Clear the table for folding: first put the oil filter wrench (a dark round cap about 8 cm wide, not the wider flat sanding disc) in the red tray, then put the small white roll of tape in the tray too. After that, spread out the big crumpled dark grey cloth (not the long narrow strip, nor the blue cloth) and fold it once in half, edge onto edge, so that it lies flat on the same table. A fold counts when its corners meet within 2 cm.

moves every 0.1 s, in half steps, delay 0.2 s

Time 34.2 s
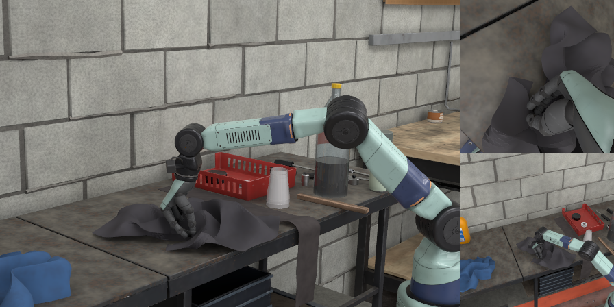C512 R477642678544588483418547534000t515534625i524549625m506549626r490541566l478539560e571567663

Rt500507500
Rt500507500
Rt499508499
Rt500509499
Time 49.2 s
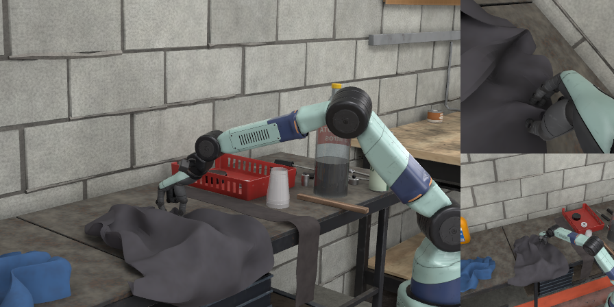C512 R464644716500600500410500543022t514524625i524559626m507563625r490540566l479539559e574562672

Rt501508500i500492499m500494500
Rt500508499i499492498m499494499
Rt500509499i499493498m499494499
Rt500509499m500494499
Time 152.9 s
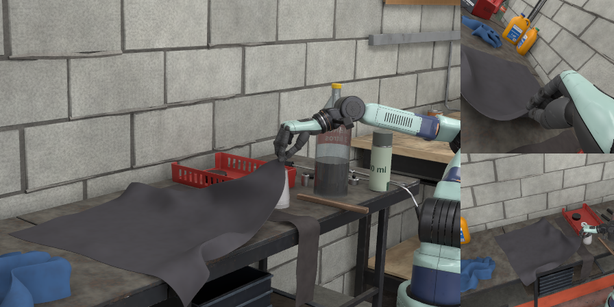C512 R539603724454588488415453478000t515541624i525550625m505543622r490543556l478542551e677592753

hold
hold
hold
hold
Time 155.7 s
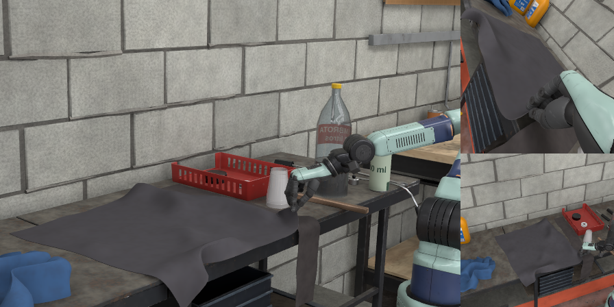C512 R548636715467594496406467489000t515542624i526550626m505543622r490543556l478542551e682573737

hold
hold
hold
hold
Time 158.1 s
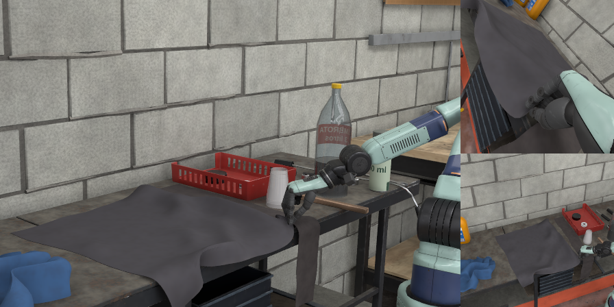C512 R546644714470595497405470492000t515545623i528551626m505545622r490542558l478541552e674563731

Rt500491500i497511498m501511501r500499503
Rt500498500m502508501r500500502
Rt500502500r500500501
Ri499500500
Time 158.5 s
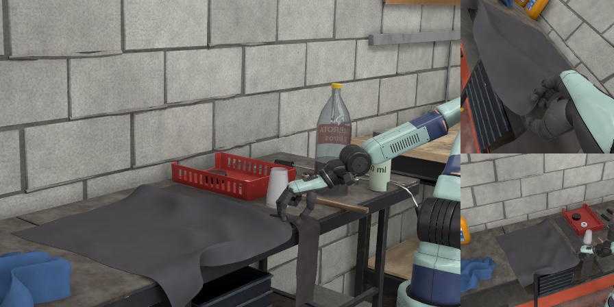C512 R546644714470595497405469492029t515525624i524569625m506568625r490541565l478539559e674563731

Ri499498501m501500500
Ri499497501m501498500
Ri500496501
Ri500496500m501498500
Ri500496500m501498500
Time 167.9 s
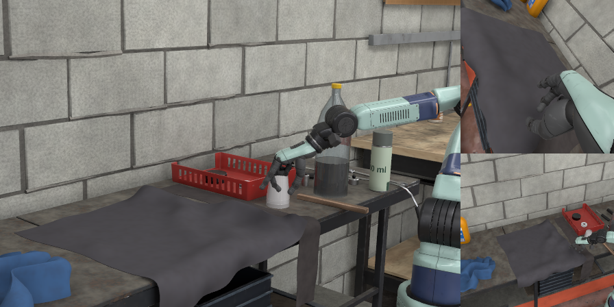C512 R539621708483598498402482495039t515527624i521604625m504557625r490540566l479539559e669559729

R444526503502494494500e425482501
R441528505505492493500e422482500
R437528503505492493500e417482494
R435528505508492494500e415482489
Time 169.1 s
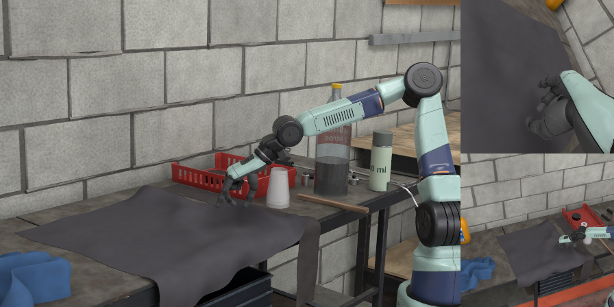C512 R508632710491599509402493480039t515527624i521604625m504557625r490540566l479539559e630551725

R427488504512502502500e432488446
R428488504506506500500e434492447
R431490503500510500500e434496451
R432492501494514498500e434502453
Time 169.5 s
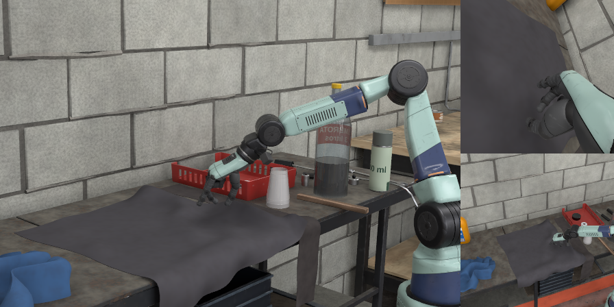C512 R495631711490598518402494479039t515527624i521604625m504557625r490540566l479539559e616549715

R435494498488518498500e436504454
R436494496486520497500e436508454
R439494491484522497500e438508453
R439490487486520497500e443510452
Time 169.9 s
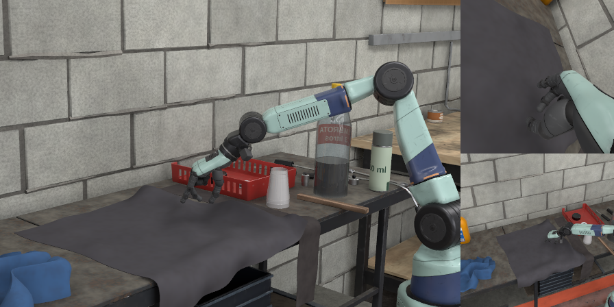C512 R485630711493599515401495486039t515527624i521604625m504557625r490540566l479539559e608549710

R443488482487518500500e447510452
R444484478489516500500e452510451
R450482474491514501500e458510451
R453478471491512501500e462508452
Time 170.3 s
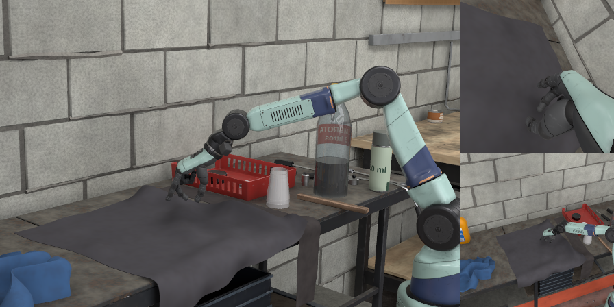C512 R476629709496600508400496498039t515527624i521604625m504557625r490540566l479539559e598551703

R458476470492510504500e467508454
R461476471e472506458
R468476472494506504500e477506462
R471478475e482506466
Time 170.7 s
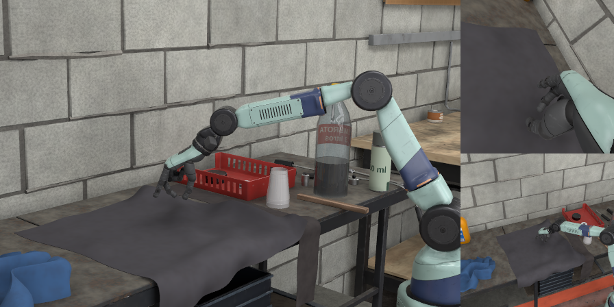C512 R468625704495600503400495505039t515527624i521604625m504557625r490540566l479539559e591552695

R476480477497504503500e485504471
R483486481e488504479
R488488487e493502485
R492494493
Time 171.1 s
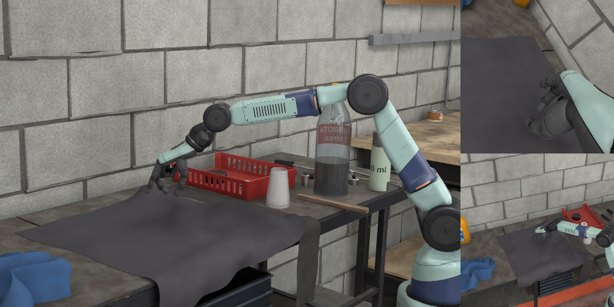C512 R463621700494600501400494507039t515527624i521604625m504557625r490540566l479539559e587553689

hold
R499500497
hold
hold
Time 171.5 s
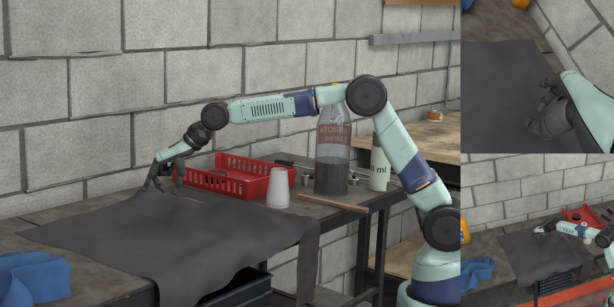C512 R462621699493600501401493508039t515527624i521604625m504557625r490540566l479539559e587554687

hold
R485524501t500503500i503491500m503505500
R470548502497500501500i503488500
R455572501i502489500
R451578502t500503500i501489500
R453578502i500487500
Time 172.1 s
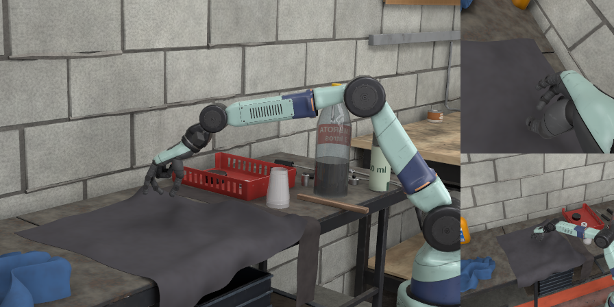C512 R459625699493600500401493508033t515529624i523593625m506561625r490540566l479539559e583557688

R457576502i500489500
R468570501i500488500
R477564500i500488500
R487554502i500488500
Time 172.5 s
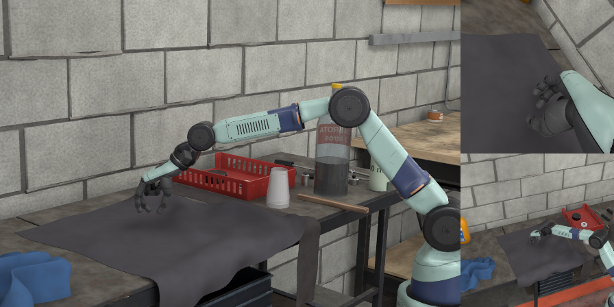C512 R453636699493600500401493508025t515531624i523580625m507561625r490540566l479539559e576562689

R489546500t500499500i500494500
R481532500t501509497i500498499m499496498r500500499l500500499
R468520499t500501500i500495500m500501500r500499500l501500500
R451510500t500505499i500496499m500497499r500500499
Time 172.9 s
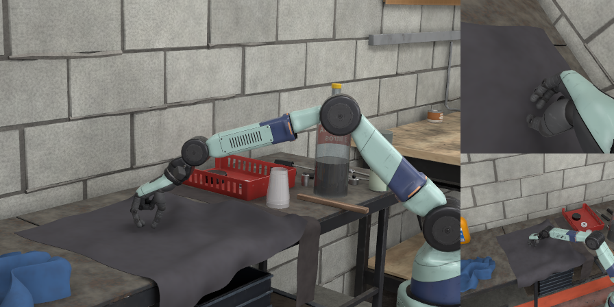C512 R449646699493600500401493508018t515531624i524567625m507561625r490540566l478539559e571568690

R442504501t501512496i499491498m500494498r500500498l500500498
R436504501500502500500t499497501i500498500m500501501r500500501l500500501
R432502499l500500501
R432500499
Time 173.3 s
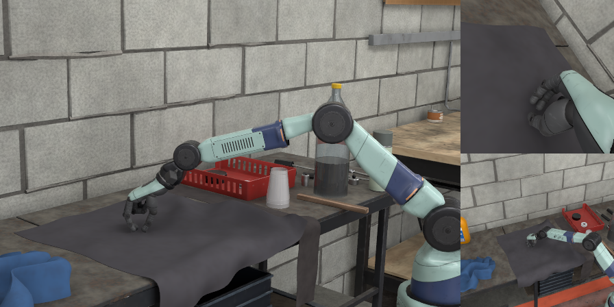C512 R443648699493600500401493508007t516538623i523561624m506558624r490540565l479539559e566573690

R434500500t500495501m500502500
R449488499501500504500
R468472499502500507500
R492448499500500511500t500502500
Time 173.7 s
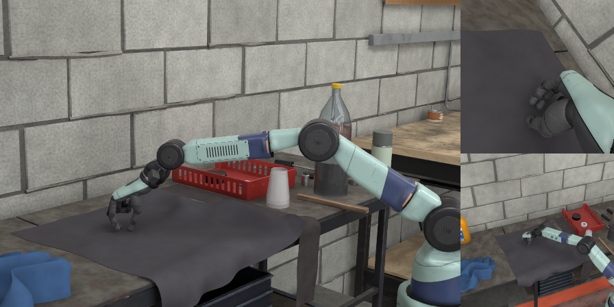C512 R433647699493600500401493508016t515530625i524561625m506561625r490540566l479539560e558585689

R511430504502498511500
R533424514500494511500
R553424525500488506500
R571426540499482504500
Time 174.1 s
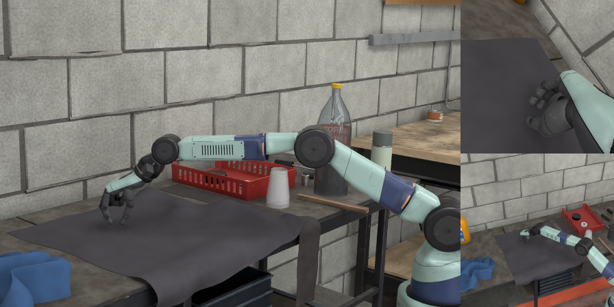C512 R429641699489599500401489508016t515531625i524561625m506562625r490540566l479539560e557586689

R585426549499478502500
R593424554500474500500
R595426555500474500500
R585434549500476500500
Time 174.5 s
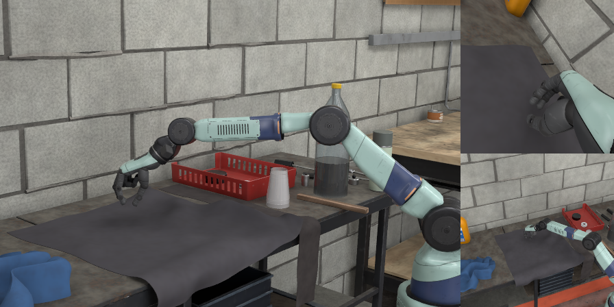C512 R439629705485599499401485500015t515531625i524561625m506562625r490540566l479539560e568572695

R569448539500480500500
R544466524
hold
R509494505
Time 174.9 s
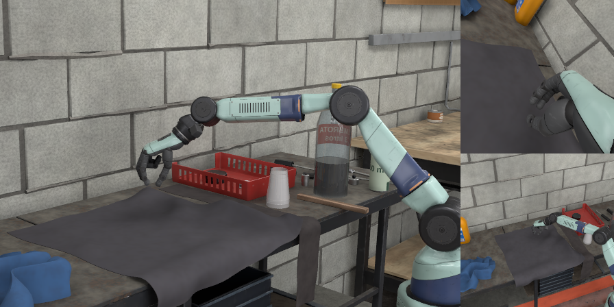C512 R453618713485599498402485487015t515531625i524561625m506562625r490540566l479539560e581562703

hold
hold
hold
hold
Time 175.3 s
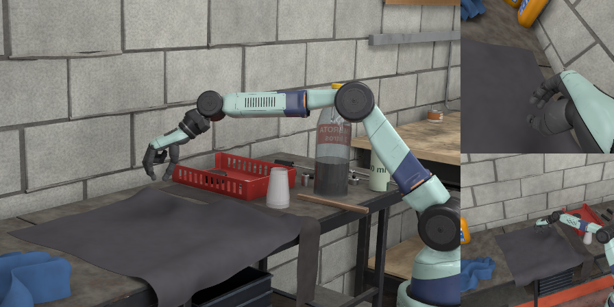C512 R456616714485599497402485484015t515531625i524561625m506562625r490540566l479539560e583561705

hold
hold
hold
hold
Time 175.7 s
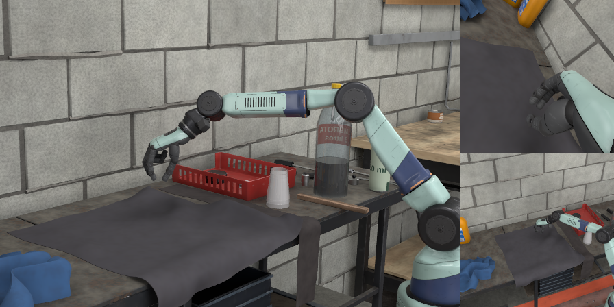C512 R456616714486599497402485484015t515531625i524561625m506562625r490540566l479539560e583561705

hold
R495524483499506496500
R492550469501512492500
R487576453502518488500
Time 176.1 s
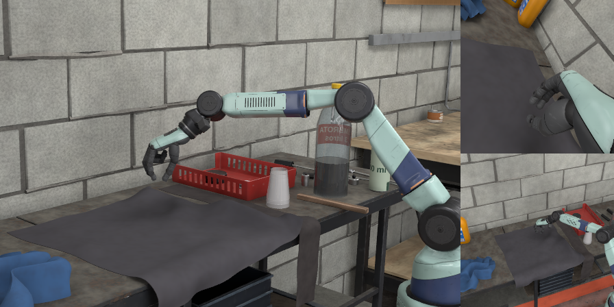C512 R456616714486599497402485484015t515531625i524561625m506562625r490540566l479539560e583561705

R486584449502522488500
R485586446502522488500
R484586448502522488500
R486578455501518490500
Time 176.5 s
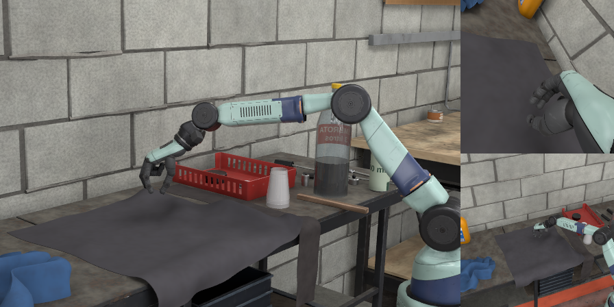C512 R454625709491600499401491492015t515531625i524561625m506562625r490540566l479539560e580562699

R487570466500512494500
R490560475
R489554483
R493548489
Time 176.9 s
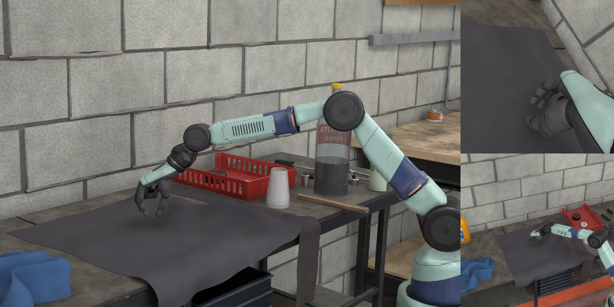C512 R452638701496600500400496503015t515531625i524561625m506562625r490540566l479539560e574565692

R494540494
R488532498
R479522499
R466516499
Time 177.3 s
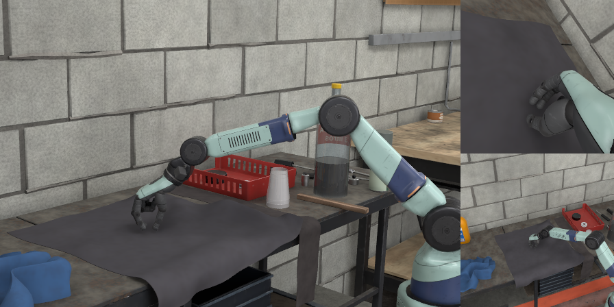C512 R451646699497600500400497504015t515531625i524561625m506562625r490540566l479539560e571568691

R456516497t501502499
R450516497
R448516497t501504499
R446516496
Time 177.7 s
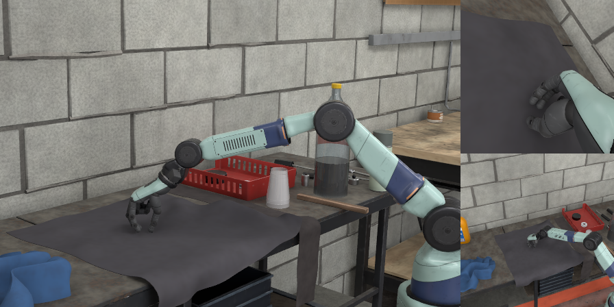C512 R446647699497600500400497504018t514529625i524561625m506562625r490540566l479539560e567572690

R446516498t501504500
R448516498t502504500
R452516498t502504500
R465516498
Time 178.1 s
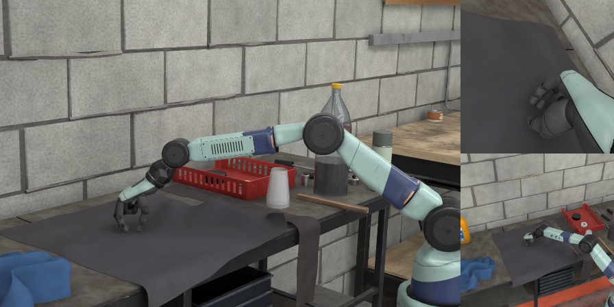C512 R438647698497600500400497504016t514530624i524561625m506562625r490540566l479539560e561580690

Rt502504499
hold
Rt501503500
hold
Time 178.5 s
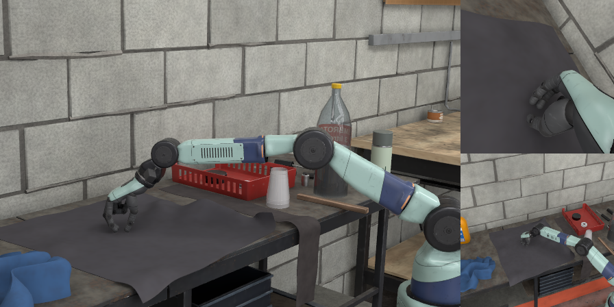C512 R432647698497600500400497504014t515532624i524561625m506562625r490540566l479539560e556589689

hold
R504490499t501493500i500508500m500508500
R510464501501496503500t501478500i500520500m500519500
R518438504500494506500t501464499i500526500m500526500
R524420511501492509500t500474499
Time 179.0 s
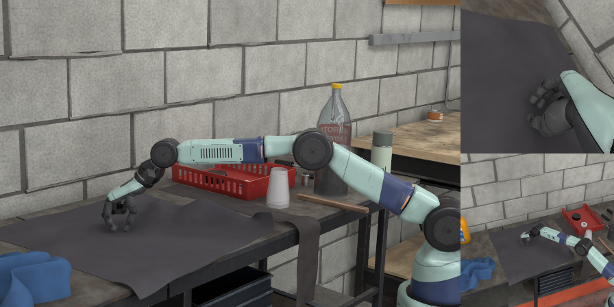C512 R432647698497600500400497504020t516531624i524566625m506566625r490540566l479539560e556589689

R541420523499486508500t499489500
R556418539500478506500t499500500
R575418558498470506500t499503500
R586420564497466508500
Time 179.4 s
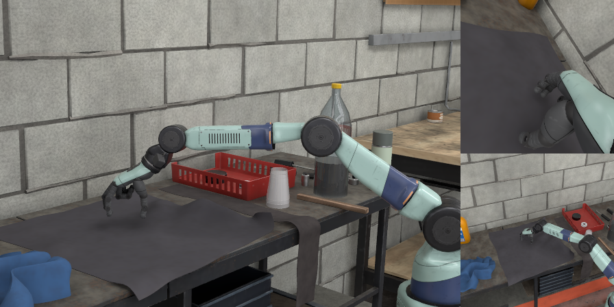C512 R436636700493600500400493498072t516502624i524589625m506589625r490540566l479539560e561581691

R592424571497464508500
R593430573497464508500
R594444576498462506500
R595458578498460506500
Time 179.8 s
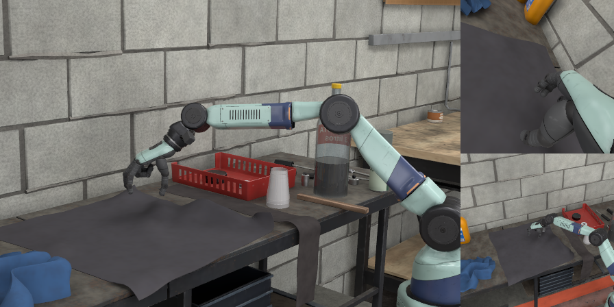C512 R449623710489599497403489480069t515505624i524589625m506589625r490540566l479539560e574569702

R595474580497456503500
R593486584497456503500
R595494586497454503500
R593498584497456503500
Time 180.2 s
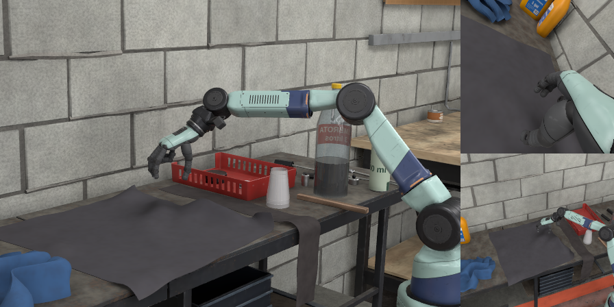C512 R465616722487599494410485459069t515505624i524589625m506589625r490540566l479539560e586564714

R583500576497460501500
R567500562497468501500
R543502541498478499500
hold
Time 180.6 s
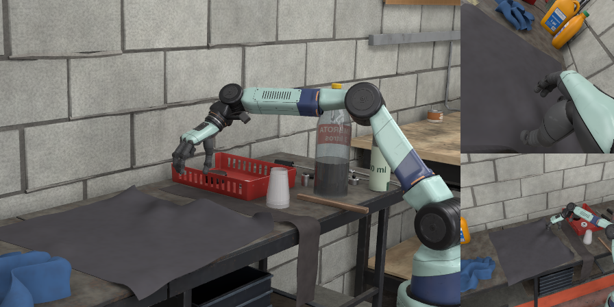C512 R479615735487599490422483440069t515505624i524589625m506589625r490540566l479539560e594565725

R508500507
hold
hold
hold
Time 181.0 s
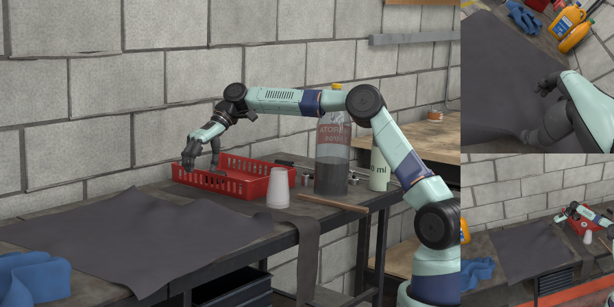C512 R483616739487599489427483434069t515505624i524589625m506589625r490540566l479539560e595567729

R517524493504502495500t500506500i500494500m500495500
R534548487508504488500
R552570480514506484500t500506500i500494500m500495500
R559578478517506483500t500506500i500495500m500495500
R553578481514506484500i500495500m500495500
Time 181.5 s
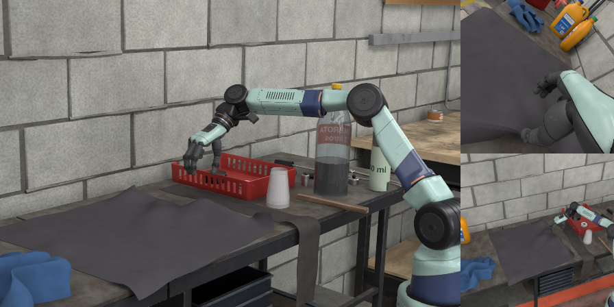C512 R485619738490599490426486435061t515509624i524584625m506586625r490540566l479539560e597566728

R543574486511504487500t500505500i500495500m500495500
R526568492t500504500i500495500m500495500
R515562499t500504500i500495500m500495500
R509554503t500504500i500495500m500495500
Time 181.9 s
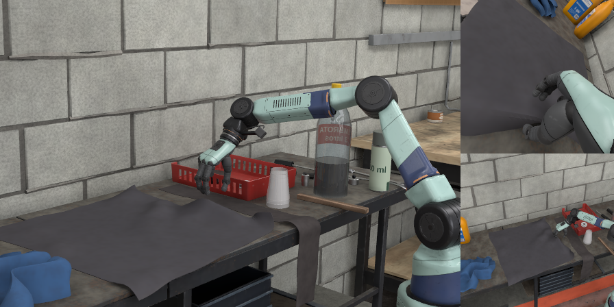C512 R494632735499600499423498437048t515515624i524578625m506579625r490540566l479539560e601560724

R506548506i500495500m500495500
R506544506t500503500i500496500m500495500
R506542508t500503500i500496500m500495500
R508542507t500504500i500496500m500495500
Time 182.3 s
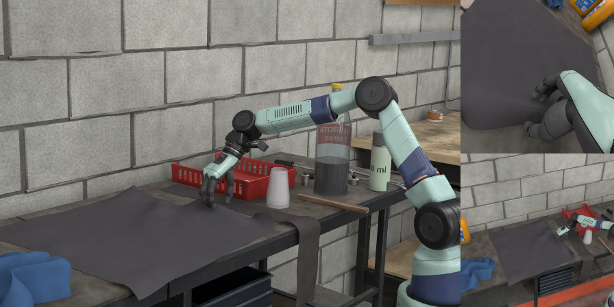C512 R496640735500600499423500437039t515519624i524572625m506573625r490540566l479539560e601561726

R511540506i500496500m500495500
R518528502t500504500i500496500m500495500
R529518497t500504500i500496500m500496500
R538512494t500504500i500495500m500502501
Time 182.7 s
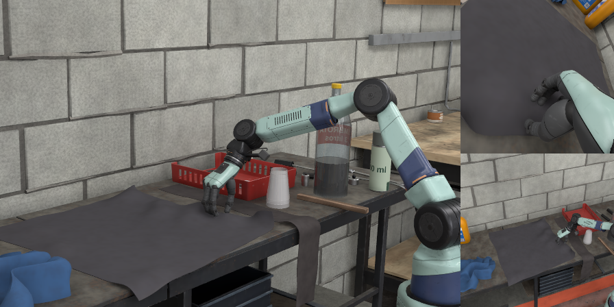C512 R497647736500600499423500437029t515523624i524567625m506567625r490540566l479539560e601563728

R539508491t501503501i500495500
R532488492t501503501i500495500
R518466496t501504501i500500499
R500442500t501506500
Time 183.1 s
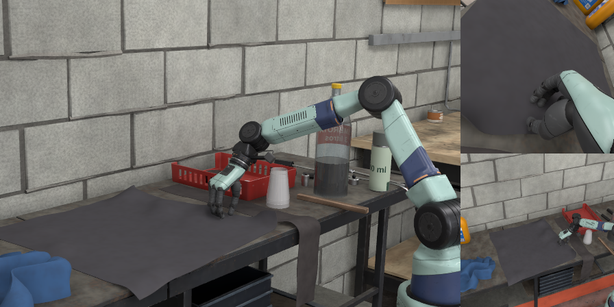C512 R501647736499600500422499437022t514527624i524564626m506565624r490540566l479539560e604560727

R482428504499500502500t501506499
R452426515501500504500t500503499
R426430525499500508500t501514495i499493499m500493498r500500498l500500499
R403434534499500510500t500503500i500497500m500496500r500500499l501500500
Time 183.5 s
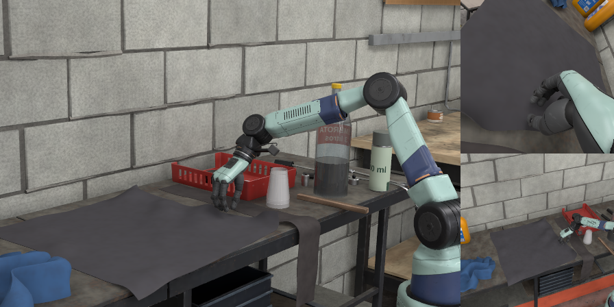C512 R503640735500600500423499437017t515533625i524564625m506567625r490540566l479539560e607558725

R394436535498500512500i500497501m500496501r500501500
R391436538500500513500i501498501m500497501r500500501l500500501
R392438536500500513500i500496500m500495500
R404446532500502511500i500497500m500494500
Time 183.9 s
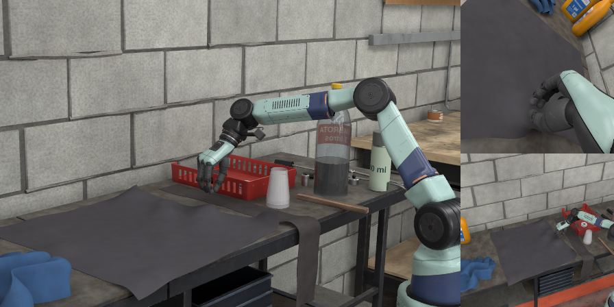C512 R489629740495600499423495437007t515539623i523560625m506563625r490540565l479539559e599563727

R421456525499502508500t501514495i499493497m500494497r500500498l500500499
R450472516t500499500i500499500m500499500r500500499l501500500
Rt500497501m500500501r500500501
Rr500500501
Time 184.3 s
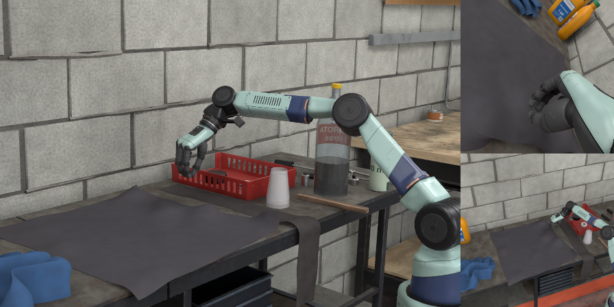C512 R473620745489599499423491437000t515540623i523555625m506556625r490540566l478539560e585574728

hold
hold
R508504490500510500500t500494500i500506500m500506499
R516510480499520497500
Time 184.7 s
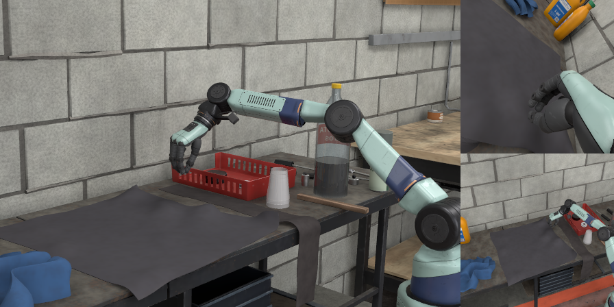C512 R470618746488599499423490437003t515538624i524556625m506556626r490540566l479539560e581578727

R525516466498532495500
R529522459498540493500
R534524457498544493500
R537526456499544491500
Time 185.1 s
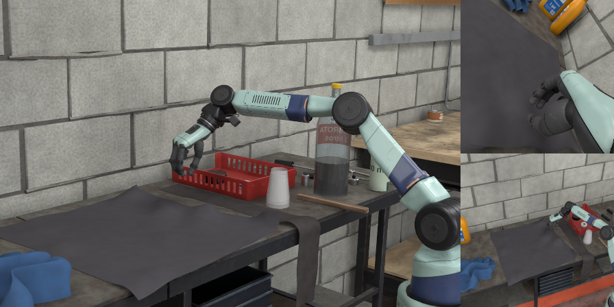C512 R472620743489599499416491446015t515532624i524562625m506562625r490540566l479539560e586572726

R537524456499544491500
R535524455499544491500
R535524455498544493500
R535526455498544493500
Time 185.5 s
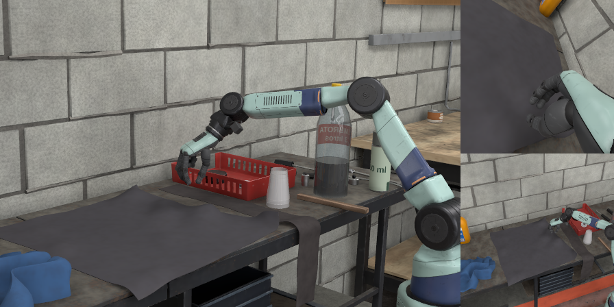C512 R478624736494600500405494469015t515532624i524562625m506562625r490540566l479539560e594560718

R534530457500542494500
R532534458500536494500
R530542462499524496500
R528548463
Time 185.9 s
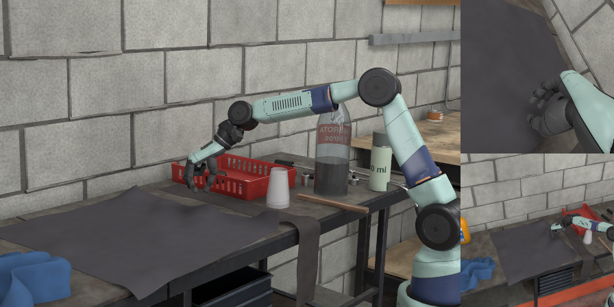C512 R484629729498600500400498492015t515532624i524562625m506562625r490540566l479539560e599552707

R528558463
R526562463
R525564466
R521558471
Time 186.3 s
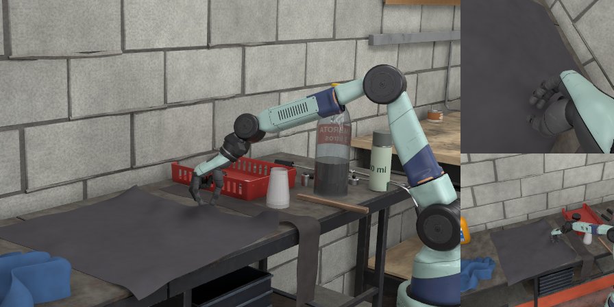C512 R489638722499600500400499500015t515532624i524562625m506562625r490540566l479539560e601549701

R516550478
R515540482
R521526476
R531512466
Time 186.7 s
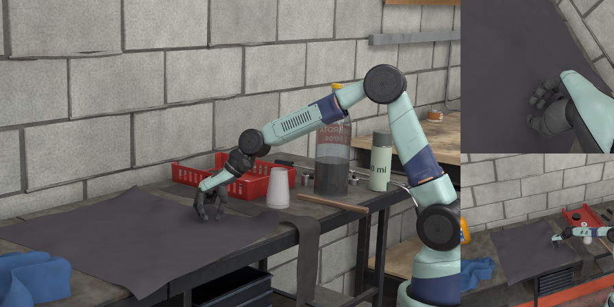C512 R492646718499600500400499500015t515532624i524562625m506562625r490540566l479539560e601549701

R541504457
R545504452
R547504451
R547504451
